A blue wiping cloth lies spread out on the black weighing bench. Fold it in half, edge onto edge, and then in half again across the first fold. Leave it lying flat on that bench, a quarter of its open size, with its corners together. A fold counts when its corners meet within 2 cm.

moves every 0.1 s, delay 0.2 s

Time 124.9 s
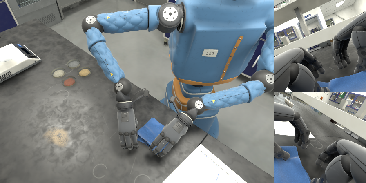C548 R492679345520595475492476403030t517524624i526570625m506570625r485571621e449609443 L513677339446580474541552575031t517478624i526430624m506430624r485430621e623643393

L501496501t500500501
Rt498493500 L501495501t501498500
L501493501
L502491502
Rt498493500 L502489503e503494495
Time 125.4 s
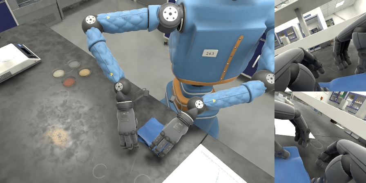C548 R492679345520595475492476403030t517524624i526570625m506570625r485571621e449609443 L513676339446580474541552575031t516478624i526430624m506430624r485430621e623642392

L502489503e503493495
L502493503
hold
L501498501
hold
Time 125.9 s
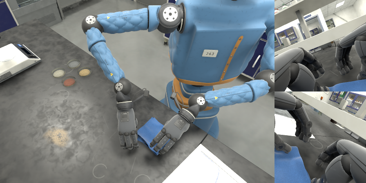C548 R492679345520595475492476403030t517523623i526570625m506570625r485571621e449609443 L513672340446580474541552575030t517476624i526430624m506430624r485430621e625640390

R500502502
R500500502
R500498501
R500494500t499494501
R499490500t499495501i500501500m500501500r500501500 L501497502t500501500i500499500m500499500r500499500
R500483501500497501500t500500501 L502493503
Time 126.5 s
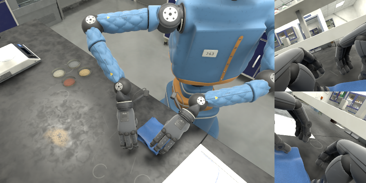C548 R492679345520595475492476403034t516520624i526570625m506570625r485571621e449609444 L513672340446580474541552575030t517476624i526430624m506430624r485430621e625640390

R500478504500494502500t501501500i500504500m500504500r500504500 L505487505500501499500t500503500i500497500m500497500r500497500
R499473508500491503500t501498499i501507500m500508500r499507500 L511483509501502497500t500508500i501492500m500492500r499492500
R498471511501489503500t501502499i500502500m500502500r500502500 L516481514501502495500t500502500i500498500m500497500r500498500
R497471514501487503500t501497499i500505500m500505500r500505500 L520481519501502495500t500506500i501495500m500494500r499494500e521484487
R496473517501486504500t501499500i500502500m500502500r500502500 L524481522501502495500t500502500i500499500m500498500r500499500e524484488
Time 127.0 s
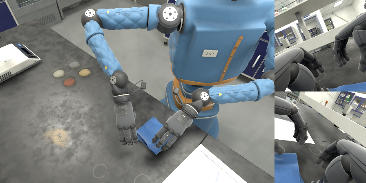C548 R491667348519596478505477403043t516517624i526576625m506576625r485576621e448603449 L518665343449583475545550574041t517482624i526424625m506424624r485424621e631636386

R496476519501485504500t500493500i501508500m500508500r499508500 L527482524501503495500t500508500i501493500m500493500r499493500e527486490
R496478520501485504500t500498500i500502500m500502500r500502500 L530483527501503495500t500502500i500499500m500499500r500499500e528487491
R495480521501487504500t500494500i501506500m500506500r499506500 L532486529501502495500t500506500i501494500m500494500r499494500e528489493
R495483522501488503500t500490500i501509500m500509500r499509500 L532488529500502495500t500509500i501490500m500491500r499490500e527491495
R495487521501490502500t500488500i501511500m500511500r499511500 L530489528500502496500t500512500i501488500m500488500r499488500e524493497
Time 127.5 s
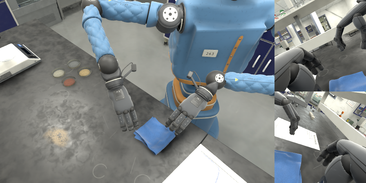C548 R488655357517597484530480407051t517513624i527581625m506581625r484581621e449595457 L531657355455587478552545573050t517487624i527420625m506420624r484420621e643630381

R496490519501493501500m500508500 L526492524e521495498
R497494515501495501500 L520495518501501499500
R498497510 L514497513501501499500
R499498505 L508498507
hold
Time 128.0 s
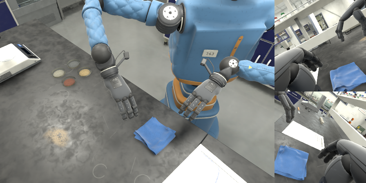C548 R486650367516598488544482412074t517501624i528592625m506592625r483592621e451591466 L545653367459589479555542572074t517499624i528408625m506408624r483408621e656627379

hold
hold
R502500500500502501500t500503500i500498500m500497500r500497500
R503502499501505501500t500509500i499492500m500492500r501492500 L502498501
R505504498501510501500t500512500i499488500m500488500r501488500 L505498501500501499500
R506505496501513501500t500512500i499489500m500488500r501488500e502485490 L507498501
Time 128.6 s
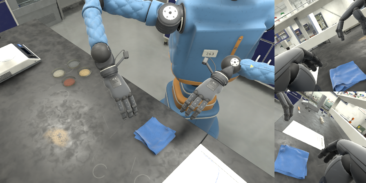C548 R486651367515598488543483411074t517501624i528592625m506592625r483592621e451591467 L546653368459589480556542572075t517499624i528408625m506408624r483408621e657627379

R507506496502514500500t500511500i499489500m500488500r501488500 L509498501501502500500
R507508496502515500500t500510500i499488500m500488500r501488500e499498488 L510498501501503500500
R508508495502516501500t500509500i499488500m500488500r501488500e496511488 L512497501501503499500
R507509495502518501500t500509500i499489500m500489500r501490500e494519487 L513497501501503499500
R507509494502519501500t500510500i499494500m500494500r500495500 L515497500501503499500
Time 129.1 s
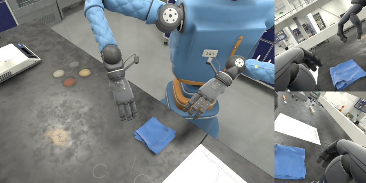C548 R488655365511599489521486403040t517518624i526574625m506574625r485574621e452585462 L550653368459590482558541570075t517499624i528408625m506408624r483408621e661626379

R507509494501519501500t500504499i500496499m500498499r500497500 L515498500501504499500
R507510494501518501500t500499500i500498500m500499500r500499500 L514498501501504499500
R506510495502518501500t500502500i500499500m500499500r500499500 L513497501
R506510496502518502500t501511497i500494498m500497499 L512497501500502500500
R506510496502518502500t500501500i500500499m500499500 L510497501501503500500
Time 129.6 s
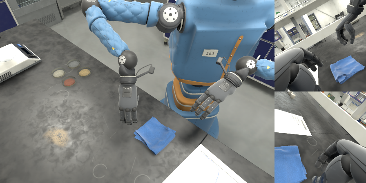C548 R492661360506599490484491402020t517527623i525563625m506564625r486564621e448599451 L558652368460591486564538567075t517499624i528408625m506408624r483408621e672622381

R506511496502518501500t500502500i500499500m500499500 L507498500
R505511497503518501500t501508498i500496499m500497499
R504511498503518501500t500498501i500502501m500501500 L502499501500500499500
R504511498502518502500t500498501 L501499502
R503510499502517502500
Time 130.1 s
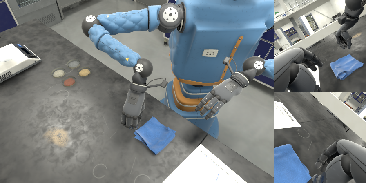C548 R494668358501600493451495413008t517535622i525559623m506561624r486564621e450613437 L561652367460591488566537565075t517499624i528408625m506408624r483408621e675621381

R503509500502515501500
R501507500501511501500t500499500
R501507500501506501500e505507489
R501504501501503500500
hold
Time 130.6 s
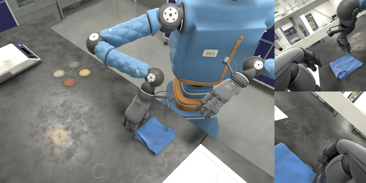C548 R495673357498600496430496428016t517531624i525563625m506563624r486564621e453622428 L561652367461591488566537565075t517499624i528408625m506408624r483408621e675621381

hold
hold
R500502500
R500506500
R501507500
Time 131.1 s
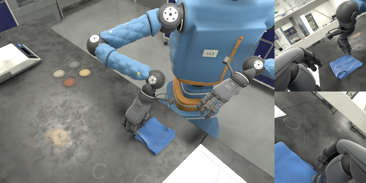C548 R495675357498600497429496430016t517530624i525563625m506563624r486564621e454622427 L561652368461591488566537565075t517499624i528408625m506408624r483408621e675621381

R501506501
R500504501
R500503501
R501501501
R501500501t500503500i500497500m500498500r500497500
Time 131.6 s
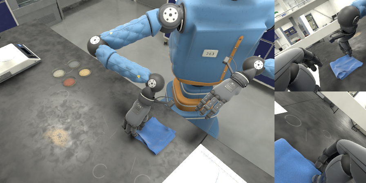C548 R495679357498600497429497430016t517530624i525563625m506563624r486564621e454623427 L561652367461591488566537565075t517499624i528408625m506408624r483408621e675621381

R500499500t500505500i500495500m500495500r500495500
Ri499495500r500495500
R499498500t500504500i499494500m500495500r500495500
R499498500t500504500i499494500m500495500r500495500
R500498500t500504500i499494500m500495500r500495500
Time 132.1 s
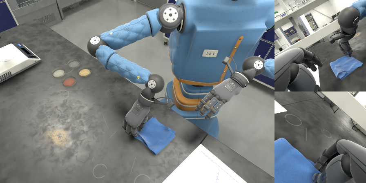C548 R495680357498600497429497430007t517535624i525559625m506559624r486559621e454624427 L561652367461591488566537565075t517499624i528408625m506408624r483408621e675621381

R500498500t500504500i499494500m500495500r500495500
Rt500505500i499494499m500495500r500494500
Rt500505500i499494499m500495500r500494500
Rt500506500m500495500
Rt500507499
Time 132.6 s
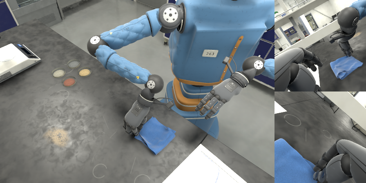C548 R494679356498600497429497430000t517538624i524552625m506552625r487551621e454624427 L561652367461591488566537565075t517499624i528408625m506408624r483408621e675621381

Rt502519493i499490496m500495497
Rt504533485i499483492m500490494
Rt507542477i498477488m500487492
Rt507541478m500487493
hold
